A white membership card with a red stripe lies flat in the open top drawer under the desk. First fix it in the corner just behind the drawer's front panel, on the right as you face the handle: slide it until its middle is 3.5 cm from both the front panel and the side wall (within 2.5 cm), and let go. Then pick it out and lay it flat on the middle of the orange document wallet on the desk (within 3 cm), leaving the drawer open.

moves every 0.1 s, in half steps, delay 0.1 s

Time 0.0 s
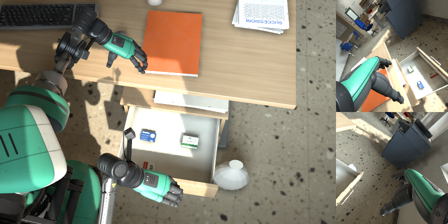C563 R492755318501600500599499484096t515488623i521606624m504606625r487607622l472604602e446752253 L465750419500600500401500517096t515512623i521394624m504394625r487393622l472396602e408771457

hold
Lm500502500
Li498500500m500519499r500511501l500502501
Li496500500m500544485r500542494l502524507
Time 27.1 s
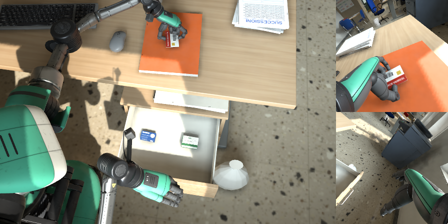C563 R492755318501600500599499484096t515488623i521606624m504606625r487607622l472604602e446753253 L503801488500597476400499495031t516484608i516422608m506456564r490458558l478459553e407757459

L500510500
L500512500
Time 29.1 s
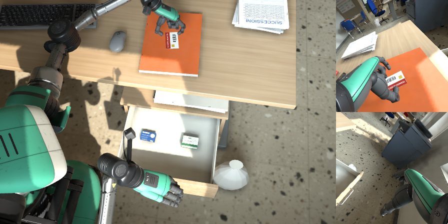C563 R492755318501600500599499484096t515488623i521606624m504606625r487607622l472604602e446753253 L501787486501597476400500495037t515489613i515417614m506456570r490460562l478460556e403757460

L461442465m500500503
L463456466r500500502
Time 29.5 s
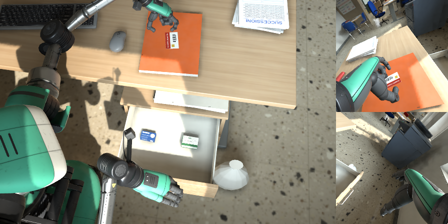C563 R492755318501600500599499484096t515488623i521606624m504606625r487607622l472604602e446753253 L493776479501597476400500495037t515489613i515417614m506456574r490460565l478460558e396760460

L487490486l500501501
L495496495l500501501
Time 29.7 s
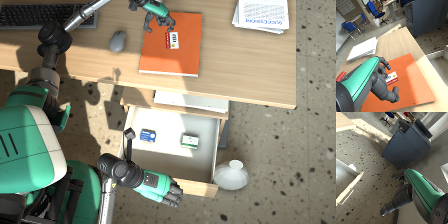C563 R492755318500600500599499484096t515488623i521606624m504606625r487607622l472604602e446753253 L491775477501597476400500495037t515489613i515417614m506456574r490460566l479460559e396761460

hold
L500500500
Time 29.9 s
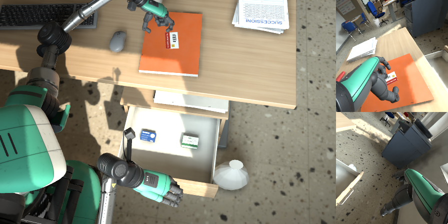C563 R492755318501600500599499484096t515488623i521606624m504606625r487607622l472604602e446752253 L490774476501597475400500495037t515489613i515417614m506456574r490460566l478461559e395761460

hold
hold
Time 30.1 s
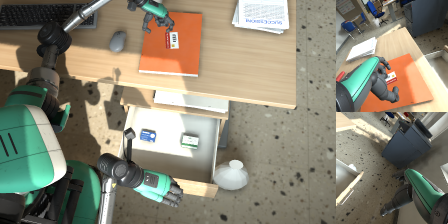C563 R492755318500600500599499484096t515488623i521606624m504606625r487607622l472604602e446752253 L490774476501597475400499495037t515489613i515417614m506456574r490460566l479461560e395761460

hold
hold
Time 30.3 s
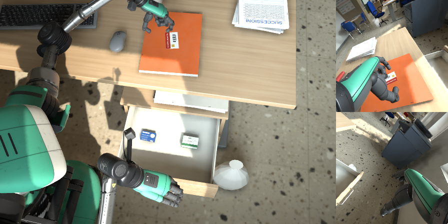C563 R492755318501600500599499484096t515488623i521606624m504606625r487607622l472604602e446752253 L490774476501597475400499495037t515489613i515417614m506456574r490460566l479461560e395761460

hold
hold
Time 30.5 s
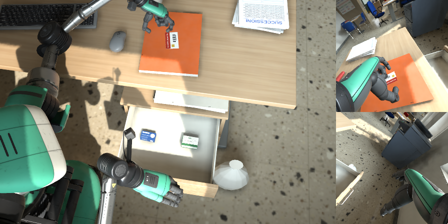C563 R492755318501600500599499484096t515488623i521606624m504606625r487607622l472604602e446752253 L490774476501597475400499495037t515489613i515417614m506456574r490460566l479461560e395761460

hold
hold
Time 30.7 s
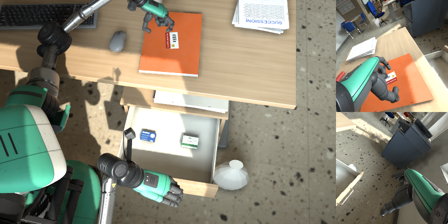C563 R492755318501600500599499484096t515488623i521606624m504606625r487607622l472604602e446752253 L490774476500597475400499495037t515489613i515417614m506456574r490460566l479461560e395761460

done
